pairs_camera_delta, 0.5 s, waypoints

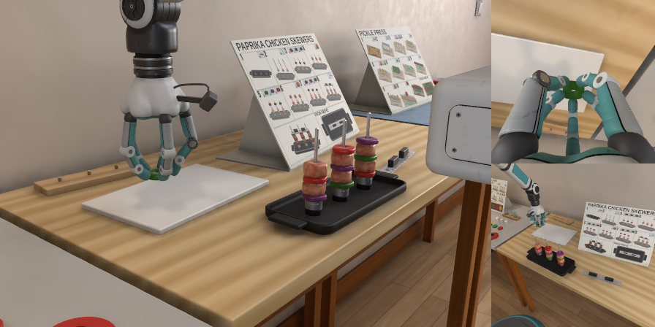R -142 7 849, -1 96 29, -99 4 -16, 33, tips 0 -24 146, 22 -8 147, 14 20 146, -15 20 146, -22 -7 146. Base. Camera 334, 0 -96 -29

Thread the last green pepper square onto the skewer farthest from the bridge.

position x=+106 y=-49 z=-11 rotation rx=-0.2 ry=+6.5 rz=+2.1 grip=-14 thumb thumb_x=+0 thumb_y=+4 thumb_z=-1 index index_x=-7 index_y=+4 index_z=-3 middle middle_x=-5 middle_y=-7 middle_z=-4 ring ring_x=+5 ring_y=-6 ring_z=-3 little little_x=+7 little_y=+3 little_z=-3 | base forward=+0 left=+0 turn_left=+0.0
